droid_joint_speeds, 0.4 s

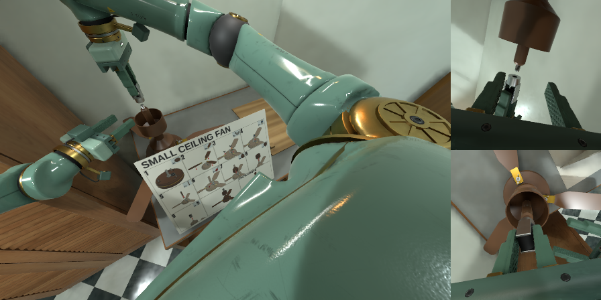R joints 98 21 -71 67 138 -140 -135, 569 -152 1147, 0 0 -100, -81 58 0, 21. L joints 103 22 -125 97 -64 -31 -1, 547 -70 1087, 42 -90 -12, 90 43 -5, 56. Torso joints 367. Base. Head -46 54. Camera 107 -52 1394, 40 -42 -81, -72 -70 0

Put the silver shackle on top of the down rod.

[0.00, -0.01, 0.00, -0.01, -0.01, 0.00, 0.00, 1.00, -0.13, -0.40, 0.01, -0.52, -0.53, 0.07, 0.48, 0.49, 0.001, 0.000, 0.000, 0.000, 0.00, 0.00]
